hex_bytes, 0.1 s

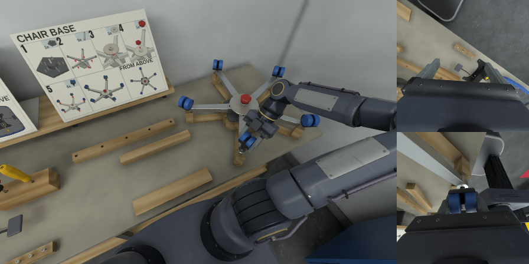R 176 583 350, -44 82 -36, 63 -1 -78, 49. L -493 424 -22, 0 100 0, -58 0 -81, 110. Base. Camera 1508, 0 82 57, 100 0 0

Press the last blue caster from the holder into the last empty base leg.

81F7FF82C800800800A3D800800800800800800000800800800
